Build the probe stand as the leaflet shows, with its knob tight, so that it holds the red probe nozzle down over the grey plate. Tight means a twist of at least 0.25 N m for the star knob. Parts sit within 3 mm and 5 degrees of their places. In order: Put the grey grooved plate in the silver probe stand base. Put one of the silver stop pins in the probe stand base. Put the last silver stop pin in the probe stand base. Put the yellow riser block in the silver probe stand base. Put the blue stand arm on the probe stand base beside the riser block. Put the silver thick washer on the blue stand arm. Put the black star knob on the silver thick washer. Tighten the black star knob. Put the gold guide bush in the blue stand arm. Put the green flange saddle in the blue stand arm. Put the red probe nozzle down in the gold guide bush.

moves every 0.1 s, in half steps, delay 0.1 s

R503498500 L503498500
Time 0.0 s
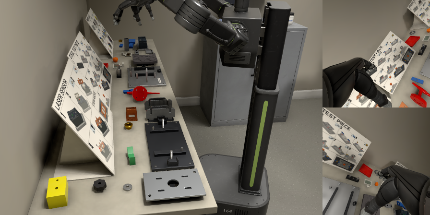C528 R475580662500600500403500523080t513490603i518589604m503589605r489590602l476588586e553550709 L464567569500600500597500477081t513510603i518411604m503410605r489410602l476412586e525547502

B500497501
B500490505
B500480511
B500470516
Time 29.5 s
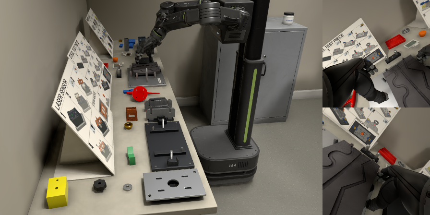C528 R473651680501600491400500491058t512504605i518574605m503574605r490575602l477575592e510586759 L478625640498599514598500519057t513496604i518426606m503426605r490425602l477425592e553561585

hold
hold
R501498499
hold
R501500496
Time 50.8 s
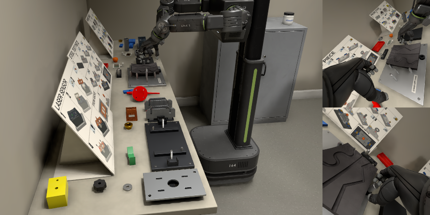C528 R474646678493600497401493488029t512519604i518561605m503560605r490560602l477562592e510579755 L485617611504600508589500453057t513496604i518426606m503426605r490425602l477425592e574566572

R500494503 L489500512499494501500t500499500i500498499r500501500l500499500e486506506
R500488503 L474502522497488500500t500493500i499501500m500502500r500503500l500502500
R500482503 L454502539496480502500t500498500i499500500r500502500
R501476501 L437502548493474502500t500496500i500505500m500505500r500504500l500504500
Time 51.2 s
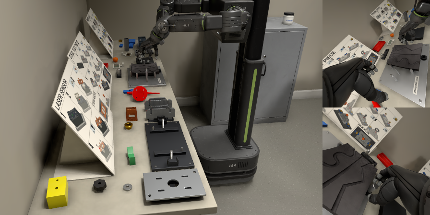C528 R474646678493600497401493488029t512518604i518560605m503560605r490561602l477562592e510580755 L483617612504600507590500456056t513494604i518425605m503426605r490426602l477425592e572566573

R501472501 L428504556493468502500i500504500r500503500
R503470503i500501500m501501500 L422506559492466503500t500496500m500505500r500505500l500504500
R503470508500498500500 L422506559493466505500t500499500m500501500e414470565
R503470514500494500500t500498500i500503500m500502500r500502500l500502500 L425506559493466505500t500490499i500505500m500502500r500504500l500504500
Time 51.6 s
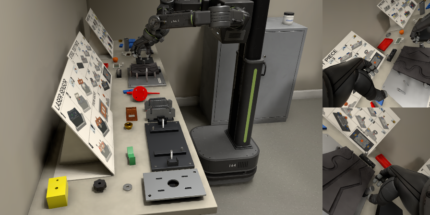C528 R473642678493600497401493488029t512518604i518560605m503560605r490561602l477562592e510578756 L472618620503600504596499471048t513491605i517430606m503431605r490430602l477429592e560562579

R503468530500488497500 L428508559493468505500t500499500i500502500m500502500r500502500l500502500
R503466544501484496500t500497500i499503500m500503500r500503500l500503500 L431514561494470503500t500497500i500504500m500505500r500503500l500503500
R504466555500480494500t500497500r500503500l500503500 L435526563496472502500t500496500i500503500m500502500
R506466559500478494500i500502500m500503500l500503500e517474570 L439538564497476503500t501486498i500507499m500503499r500503500l500502500
